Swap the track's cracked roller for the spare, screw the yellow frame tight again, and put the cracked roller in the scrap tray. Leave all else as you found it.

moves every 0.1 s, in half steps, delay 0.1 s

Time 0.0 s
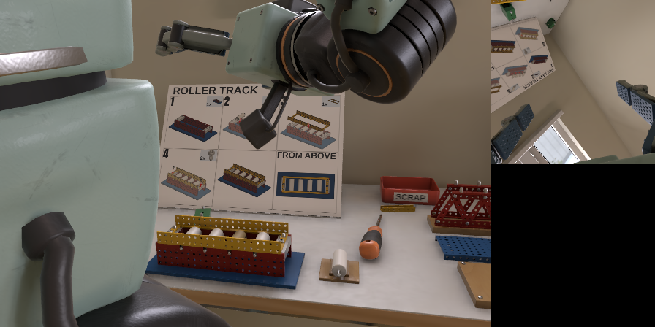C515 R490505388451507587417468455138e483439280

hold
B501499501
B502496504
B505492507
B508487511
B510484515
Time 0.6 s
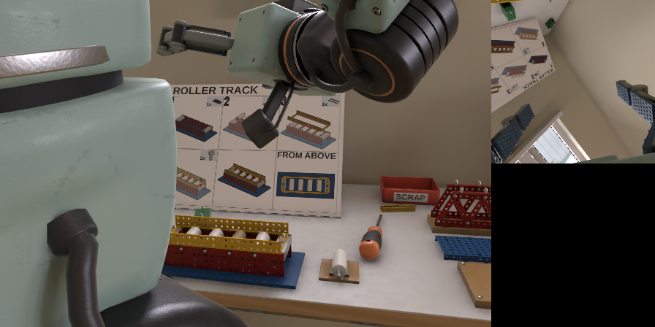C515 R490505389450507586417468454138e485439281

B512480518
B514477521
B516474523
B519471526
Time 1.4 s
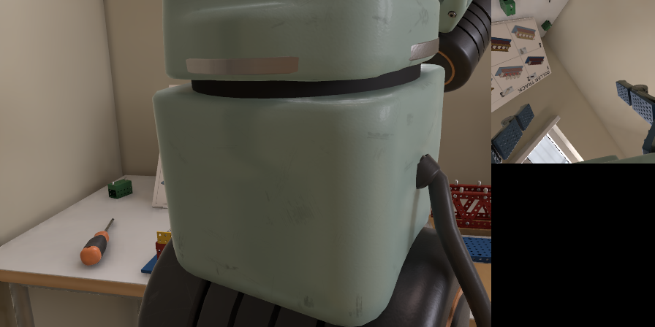C515 R498505398438507578424468443138e508439290

B524464533
B524464533
B523463534
B522464533
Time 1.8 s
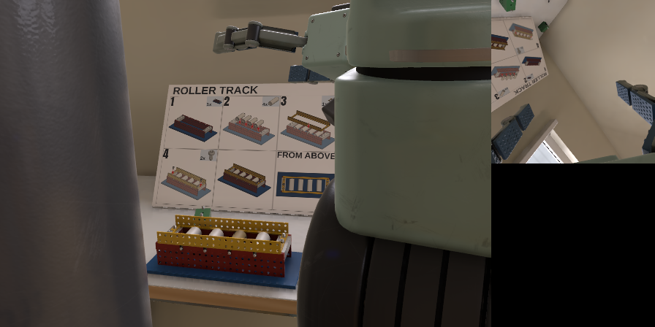C515 R503505406430507571431468436138e524439300

B522466532
B522467530
B520469528
B518470527
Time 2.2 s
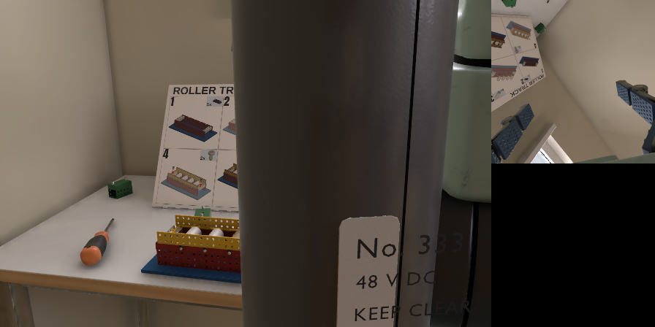C515 R507505414424507564437468429138e538439310

B517473525
B515477521
B513480518
B510483515
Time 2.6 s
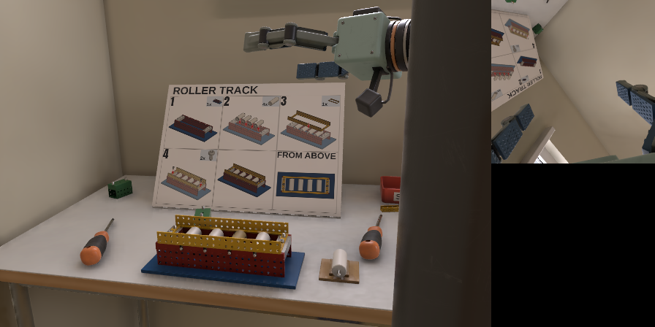C515 R510505420419507558443468424138e548439319

B507487512
B505491509
B503495505
hold
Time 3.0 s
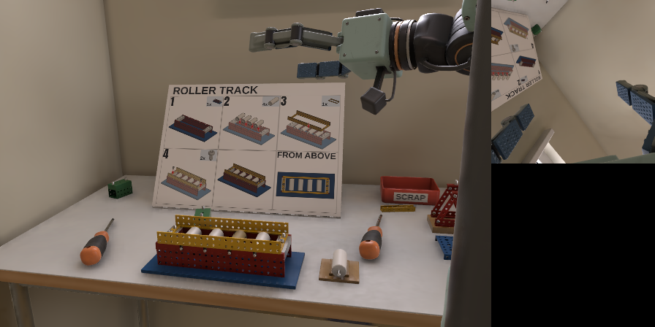C515 R511505423417507555446468422138e554439324

hold
hold
hold
hold
Re510500499
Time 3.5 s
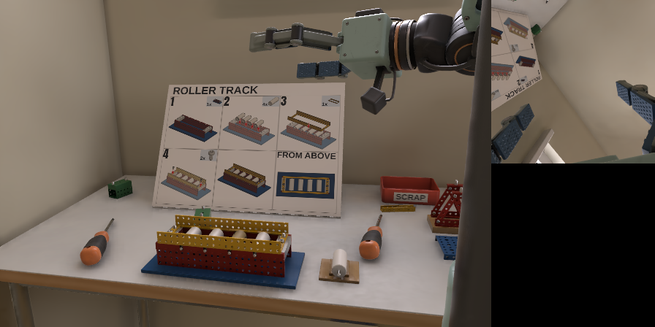C515 R511505423417507555446468422138e554439324

hold
hold
Re511500497
hold
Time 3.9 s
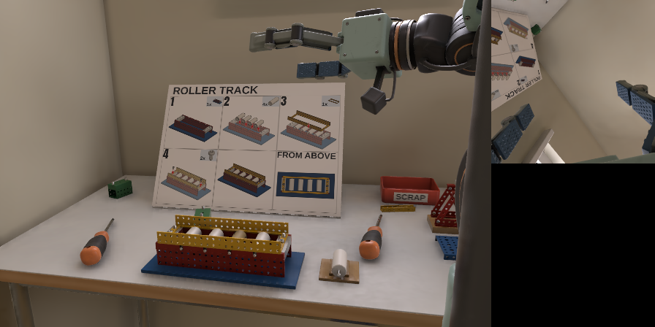C515 R511505423417507555446468422138e555439324

hold
Re511500497
hold
Re514502496
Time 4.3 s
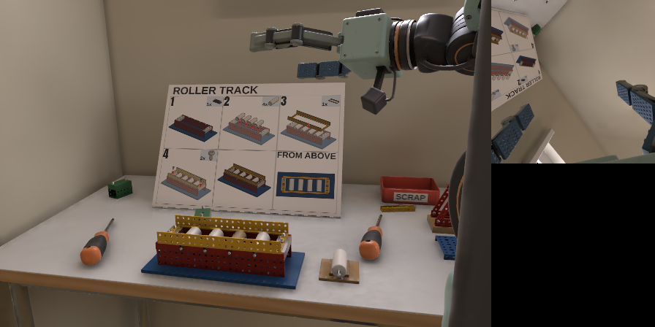C515 R511505424417507555446468422138e557439323

hold
R498500499e514500496
Re519500495
hold
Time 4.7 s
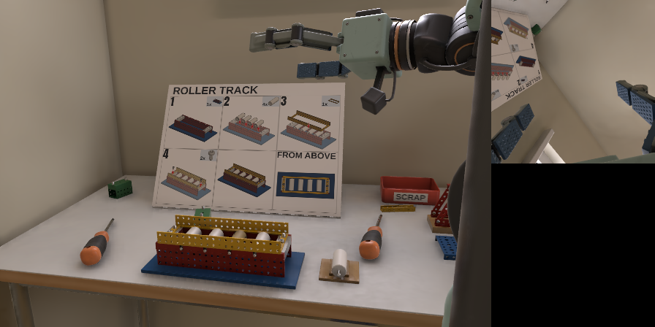C515 R511505423417507555446468422138e561440322

Re521502495
Re529502493
Re532504492
Re534506492
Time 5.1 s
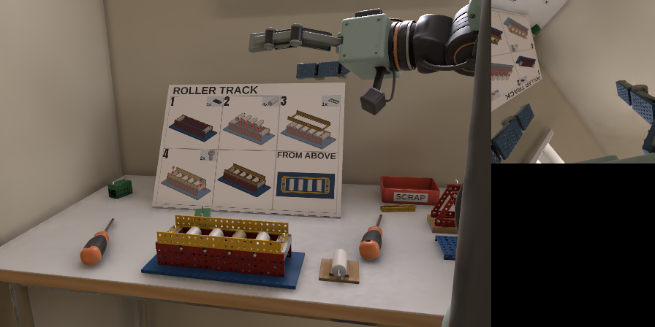C515 R511505423417507555446468422138e566440321

Re544508490
Re553510491
R498502499503500495460e556512490
R494508499512498482460e537508486
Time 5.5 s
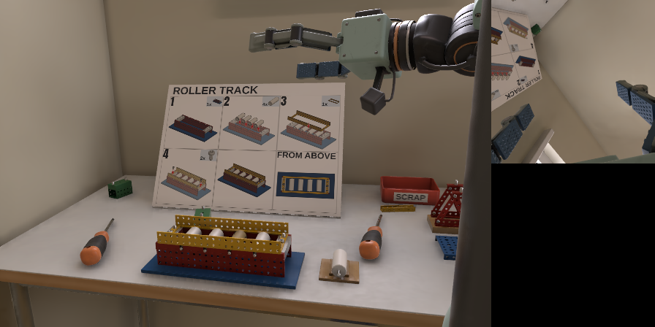C515 R511505423417507555446468422138e574442320

R488516498527494464460e514504483
R480524496542490445460e504502480
R474530493551484432460e504502477
R473534492556478428460e501502482
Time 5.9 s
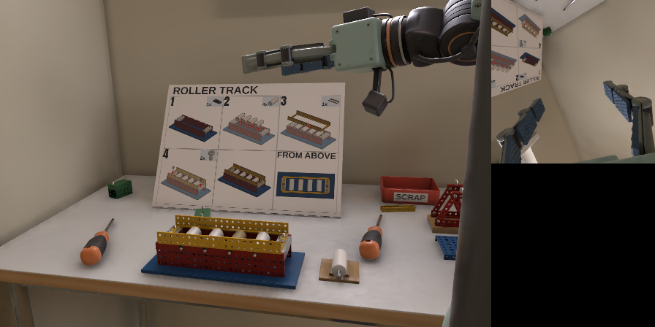C515 R508508423417518553445498416099e578443317

R472534493556472428460e495500488
R472534493554466427500e489496496
R473534492552462426500
R473534492549456431500
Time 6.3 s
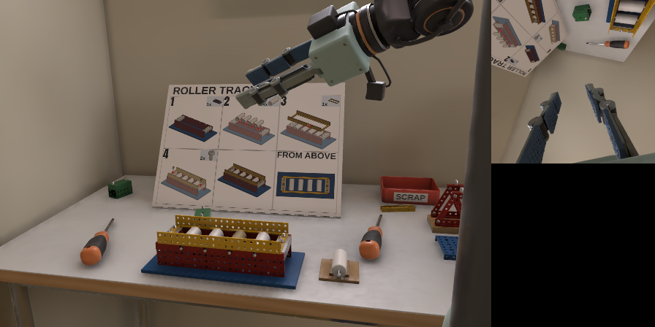C515 R501517421424544549487562423045e576443314

R472534493549450431500
R472534493546448434500
R473534492542442436500
R473534492538438439500
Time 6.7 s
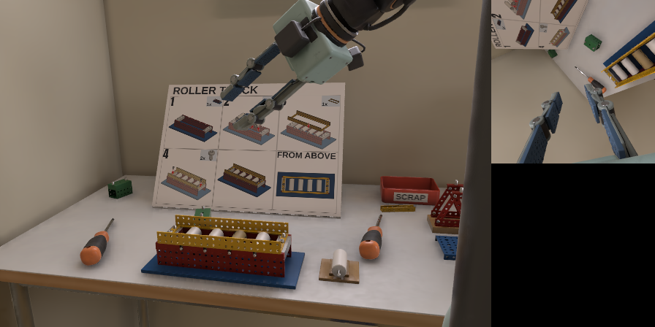C515 R495523420434562543542577452045e570441317

R473534492536434440500
R473534492533430440500
R473534492528428445500
R471534491526424448500
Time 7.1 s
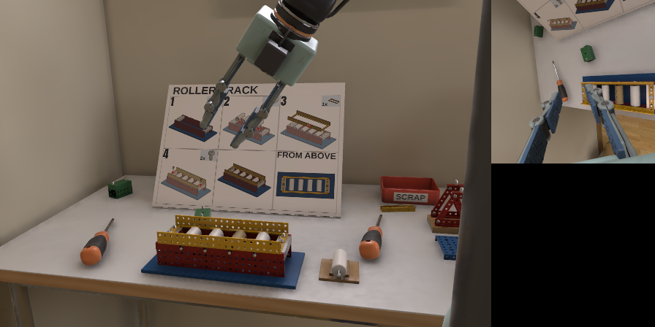C515 R489531418449580533585553505045e560440323

R469532490525422450500
R466530488522420453500
R464530487520418456500
R462530486520416461500
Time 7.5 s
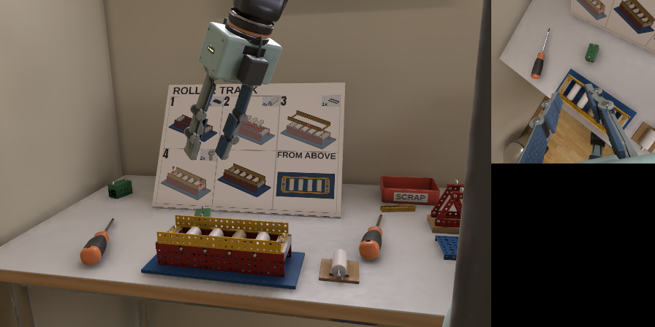C515 R481539416469592522572508569045e544441332

R458528481519416462500
R452528480520414463500
R445526476523414467500
R436524471527414467500
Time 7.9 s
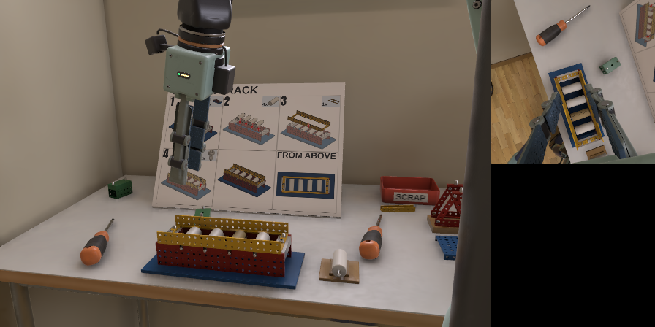C515 R473544412482596520521484596045e535442335

R430522466532414467500e457510487
R420520463536416467500
R417518461539418467500
R418520462539420462500
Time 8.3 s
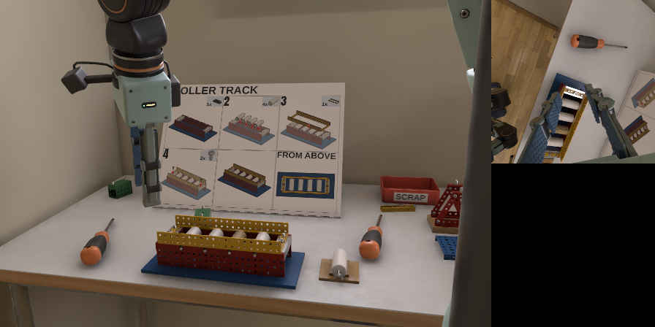C515 R457549405490594534452466581045e526445333

R417524464538422457500
R421530473538426452500
R427540487539428451500
R446554518535442458500
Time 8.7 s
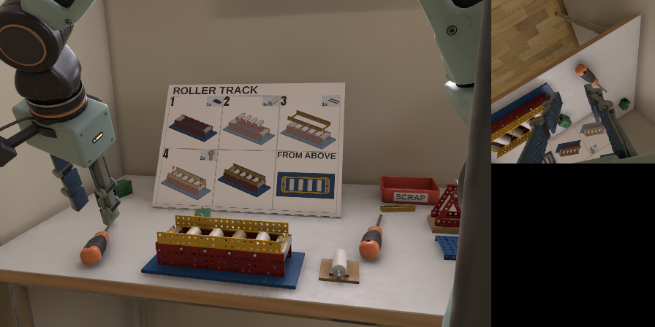C515 R439555398493584554407475528045e512450329

R468562542529460468500e426550484
R487552543520476481500e445540488
R497532530512486491500
R502514517
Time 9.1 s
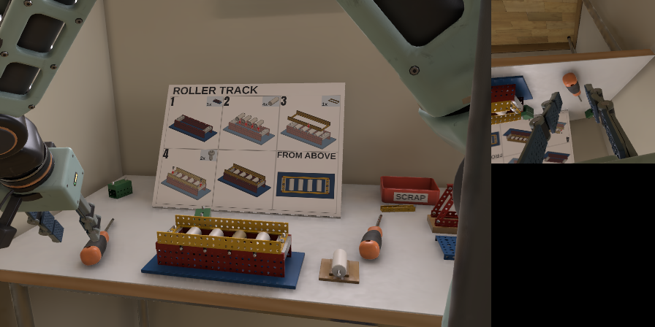C515 R430567404493572570400500491045e495461326

hold
hold
hold
R501508510
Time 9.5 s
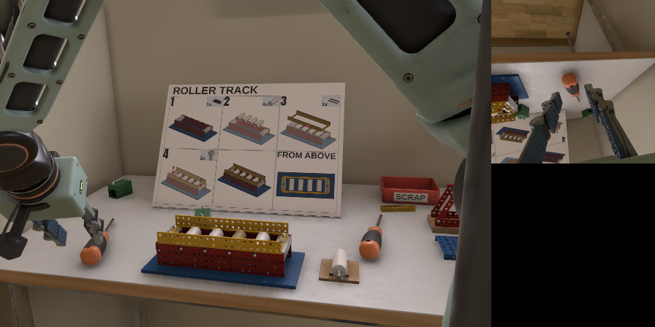C515 R430568406493571570401500489045e494461326

R501518523
R501530539
R501540548
R499540547
